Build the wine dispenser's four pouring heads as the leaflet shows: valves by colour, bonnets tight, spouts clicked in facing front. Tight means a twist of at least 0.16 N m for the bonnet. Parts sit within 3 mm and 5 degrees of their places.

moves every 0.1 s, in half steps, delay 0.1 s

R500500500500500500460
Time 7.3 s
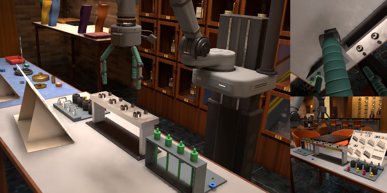C519 R489579514500600500439500579128e531495554

R505504497500500500460
R513510495500500500460
R526522487500500500460
R540534480500500500460
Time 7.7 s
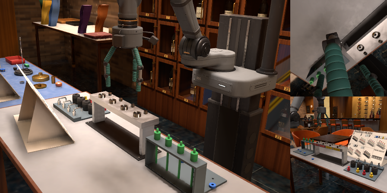C519 R491580513500600500439500579109e532495554

R553544474500500500460
R561552472500500500460
R563554472500500500465
R564554469
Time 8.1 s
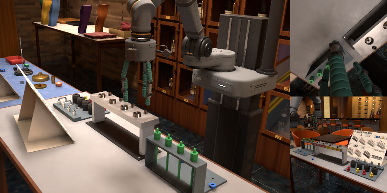C519 R503591508500600500439500579073e536494550

R559548471
R554542476
R541532483
R526522489
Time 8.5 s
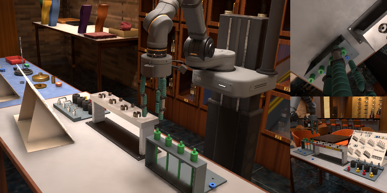C519 R515601502500600501439500579052e541495544

R513512495
R506504499
hold
hold
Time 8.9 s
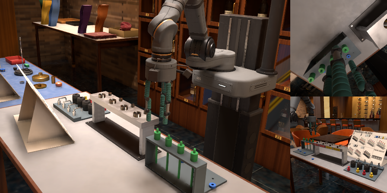C519 R518604501500600500439500579052e543495542

R499500502500500500488
R498508507
R498518515
R500528525
R500536531
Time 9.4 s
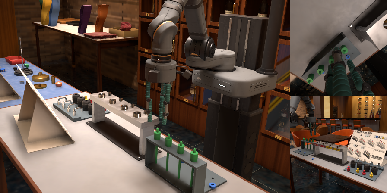C519 R518606502500600500439500579040e542496542

R500538525
R502538516
R502538508
R503538503
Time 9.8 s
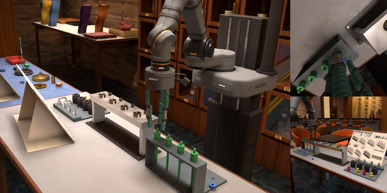C519 R518614507500600500439500579040e540497541

R500532500
R500524500
R500512500
hold
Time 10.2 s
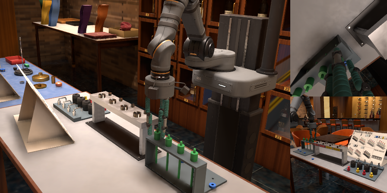C519 R518621508500600500439500579040e537500538

hold
R500500498500500500476
R497500497
hold
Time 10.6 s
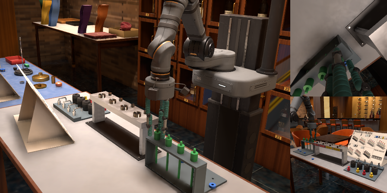C519 R518621508500600500439500579035e537500537

hold
hold
hold
hold
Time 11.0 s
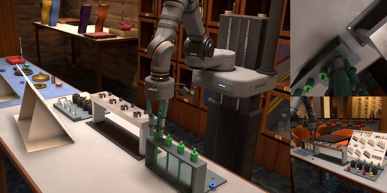C519 R518621508500600500439500579022e537500537

R500490500500500500492
R500476500
R500460500
R498450500
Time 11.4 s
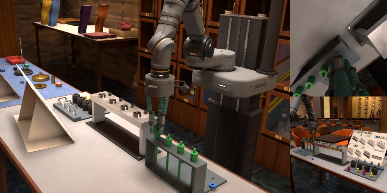C519 R518616507500600500439500579022e539498540

R499442502500500500500
R500440502
R502436501
R500436500
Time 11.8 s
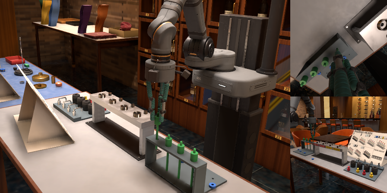C519 R518605508500600500439500579022e542494546

R498436499
R496436501
R491438515
R484442529
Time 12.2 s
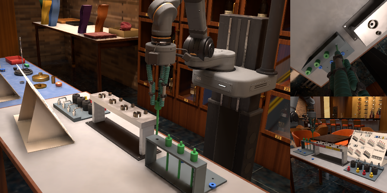C519 R517589509500600500439500579022e547490554

R474452546
R466464560
R457476568
R451486574
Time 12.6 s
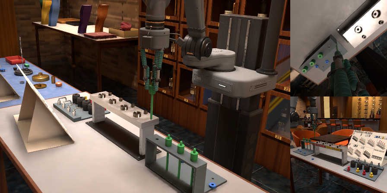C519 R511580519500600499439500579022e547488561

R449496577
R446500580
R444502580
R444504582
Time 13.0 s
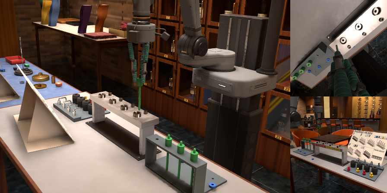C519 R499579536500600500439500579022e543487571

R444504582
R442502582
R440500583
R440500583
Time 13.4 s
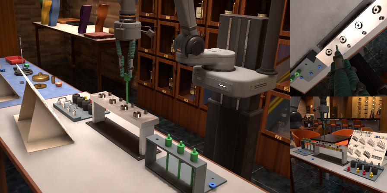C519 R485580557500600500439500579022e536488581

R442500581
R441500579
R443500576
R443500576
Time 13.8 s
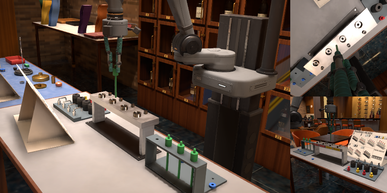C519 R472580574501600500439500579022e527490589

R445500576
R450502572
R456502563
R465502550
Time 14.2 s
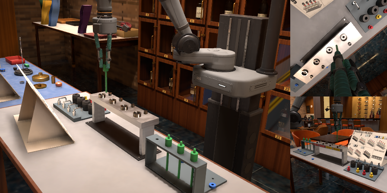C519 R463580588501600500439501579022e520492594

R476502535
R486502520
R494500510
hold
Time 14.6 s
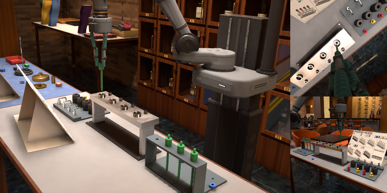C519 R458581595500600500439500579022e515495598

hold
hold
R500510498
R500520498
R500526500
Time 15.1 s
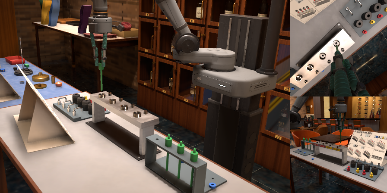C519 R458581595500600500439500579022e515495599

R500524502
R499520502
R498516500
R500514500
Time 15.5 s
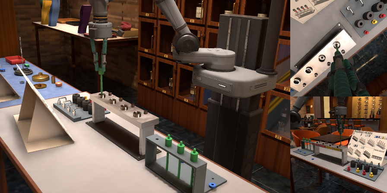C519 R458587596500600500439500579022e514496598

R502514501
R502514501
R500514502
hold
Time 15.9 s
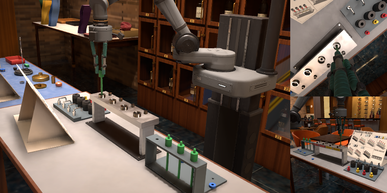C519 R458590596500600500439500579022e513496598

R500502500
hold
hold
R501510498
R501520498
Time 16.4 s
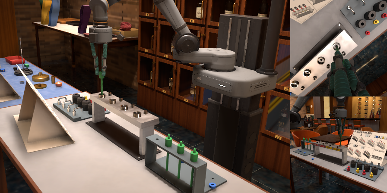C519 R458591596500600500439500579022e513496599

R500530500
R500536502
R500540500
R500540498
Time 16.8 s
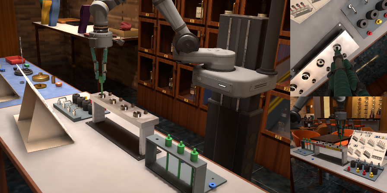C519 R458598596500600500439500579022e510498598

R500538500
R500536502
R500530502
R500524502
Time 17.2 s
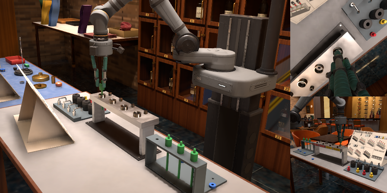C519 R458607596500600500439500579022e507500598

R500518500
R500514498
R500512498
R500512500
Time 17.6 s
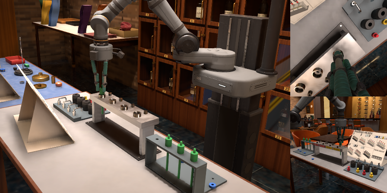C519 R458611596500600500439500579022e505502598

R500512500
R502512500
R500512500
R500512500
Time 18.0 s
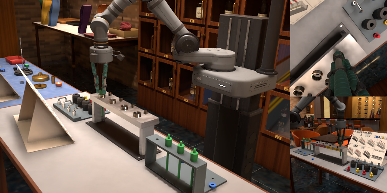C519 R458613596500600500439500579022e504502598

hold
hold
R500504500500500498518
hold
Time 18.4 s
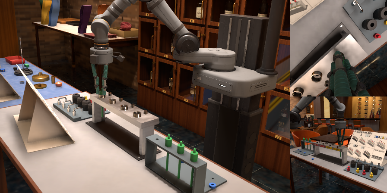C519 R458614596500600500439500579022e504503598

R498500500
R498498500
hold
hold
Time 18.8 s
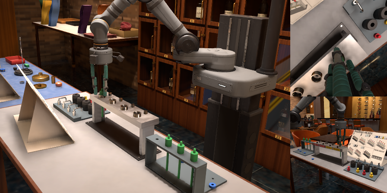C519 R458614596500600500439500579040e503503598

R500488500
R500476500
R500460500
R505450495
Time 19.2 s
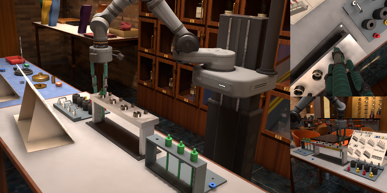C519 R458610596500600500439500579040e506501598

R519456477
R534474454
R547490433
R554500420
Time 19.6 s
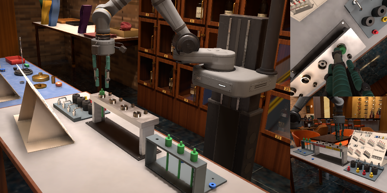C519 R463602589500600500439500579040e513496593

R557506416
R558508411500500500500
R559506413
R557504416
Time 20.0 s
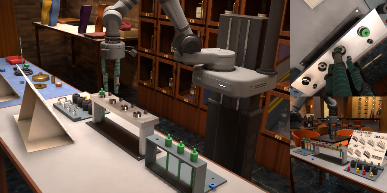C519 R474604572500600500439500579040e519494584

R558502418
R560500417
R560500417
R557504416
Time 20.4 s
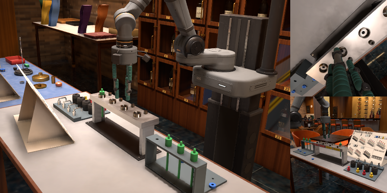C519 R487604554499600500439499579040e527492574

R555504416
R555504416
R557502416
R561502415
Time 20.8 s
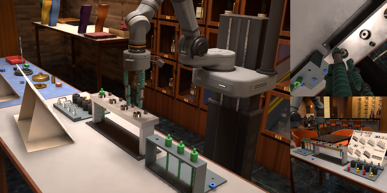C519 R499605535500600500439499579040e534491563

R560504417
R556506418
R558506418
R558504419
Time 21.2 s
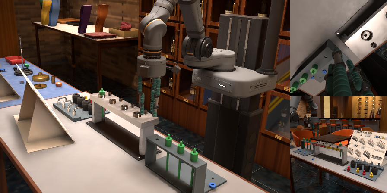C519 R512606517500600501439499579040e540493551

R550502428
R541504440
R530512455
R521522470
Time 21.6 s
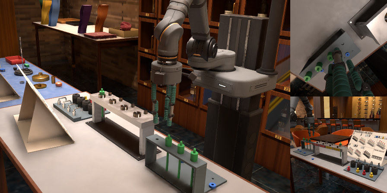C519 R524607500500600501439499579040e547496538

R514532480
R509538487
R503542495
R500540500
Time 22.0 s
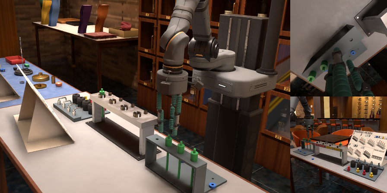C519 R527614496500600500439500579040e546499532

R499534502
R500524500
R500512500
R500504500
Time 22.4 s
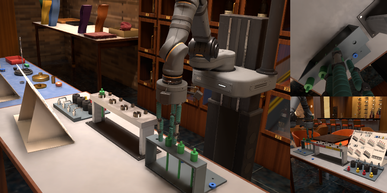C519 R527621496500600500439500579040e544502529

hold
hold
R500500500500500500476
hold
